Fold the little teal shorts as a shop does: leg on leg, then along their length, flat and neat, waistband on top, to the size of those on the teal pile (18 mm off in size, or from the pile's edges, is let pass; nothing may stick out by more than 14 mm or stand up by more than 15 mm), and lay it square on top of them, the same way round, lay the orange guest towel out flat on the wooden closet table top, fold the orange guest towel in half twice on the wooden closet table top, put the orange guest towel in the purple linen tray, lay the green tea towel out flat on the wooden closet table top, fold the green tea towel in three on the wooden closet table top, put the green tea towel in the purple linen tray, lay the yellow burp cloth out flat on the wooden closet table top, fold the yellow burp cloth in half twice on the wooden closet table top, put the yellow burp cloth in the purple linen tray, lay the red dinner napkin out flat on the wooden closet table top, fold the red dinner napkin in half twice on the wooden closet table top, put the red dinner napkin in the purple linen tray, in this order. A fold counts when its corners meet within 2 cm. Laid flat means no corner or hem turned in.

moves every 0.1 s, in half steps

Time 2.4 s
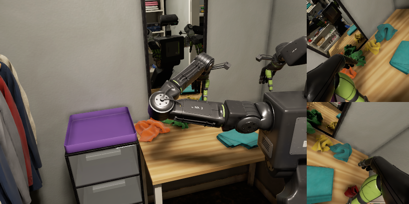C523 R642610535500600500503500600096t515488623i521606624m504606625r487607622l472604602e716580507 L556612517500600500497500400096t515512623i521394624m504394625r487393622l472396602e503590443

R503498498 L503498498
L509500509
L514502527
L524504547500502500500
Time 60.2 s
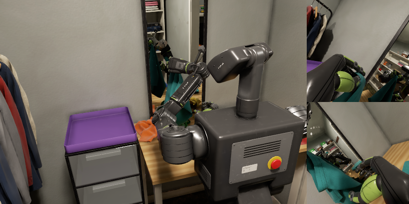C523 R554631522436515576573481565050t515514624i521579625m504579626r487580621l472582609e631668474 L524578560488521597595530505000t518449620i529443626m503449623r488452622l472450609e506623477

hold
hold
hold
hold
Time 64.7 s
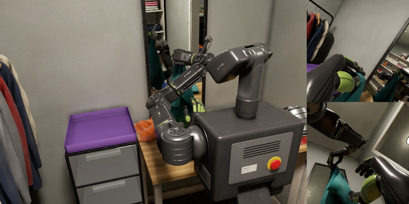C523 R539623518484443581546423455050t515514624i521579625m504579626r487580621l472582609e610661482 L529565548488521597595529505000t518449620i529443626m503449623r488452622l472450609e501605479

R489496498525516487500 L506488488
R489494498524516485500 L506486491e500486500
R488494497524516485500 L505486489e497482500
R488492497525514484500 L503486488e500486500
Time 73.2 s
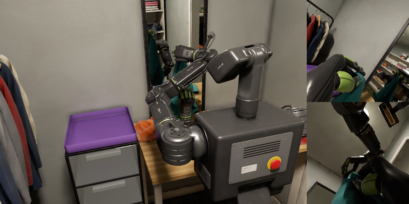C523 R530606533487421560517438423000t517547621i515560626m504555625r487550622l472552609e600644492 L531561545488521597595529505000t518449620i529443626m503449623r488452622l472450609e501599478

hold
hold
hold
hold
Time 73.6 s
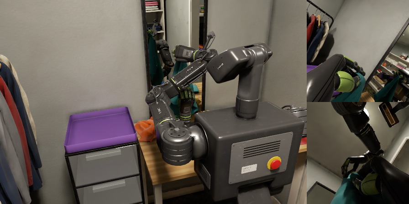C523 R530606533487421560517438423000t518547621i516560626m504555625r487550622l472552609e600644492 L531561545488521597595529505000t518449620i529443626m503449623r488452622l472450609e501599478

hold
hold
hold
hold
hold
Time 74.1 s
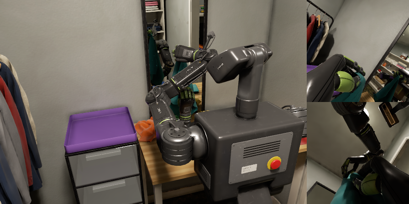C523 R530606533487421560517438423000t518547621i516560626m504555625r487550622l472552609e600644492 L531561545488521597595529505000t518449620i529443626m503449623r488452622l472450609e501599478

hold
hold
R506496495495496496500 L498498497498504501500
R514494495488492494500 L495500496497508502500
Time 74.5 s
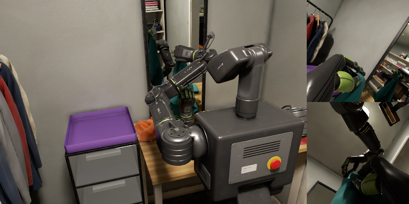C523 R531606533483424563518435427000t518547621i516560626m504555625r487550622l472552609e604645493 L530561545491522597595530502000t518449620i529443626m503449623r488452622l472450609e499600478

R523494491480488490500 L494502495494514505500
R527494490476486488500 L491504494490518507500
R531494488475484486500 L490506493488518507500
R529492489475482486500 L489506491488518507500
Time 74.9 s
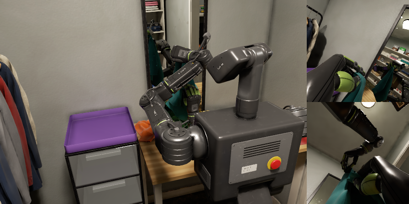C523 R536605532470438573518422440000t518547621i516560626m504555625r487550622l472552609e617647494 L529563544501529596593534489000t518449620i529443626m503450623r488452622l472450609e494601477

R529492489472482486500 L487508492489518508500
R529492492472484486500 L487510492490520507500
R526492491475484486500 L489510491490520507500
R523492491475484486500 L487510489489520508500e463508487
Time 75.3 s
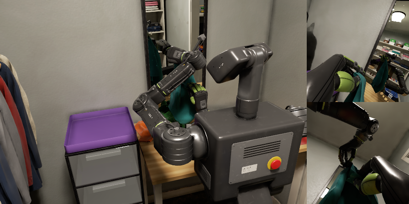C523 R541605531455457579516410460000t518547621i516560626m504554625r487550622l472552609e633646493 L527565542513537592588538473000t518449620i529443626m503450623r488452622l472450609e487604475

R524492492475484486500 L486512488489518508500e462506486
R524490492475484486500 L486512488488518507500
R523492491473484487500 L488514487488520507500
R523488491473482487500 L487512485490520507500
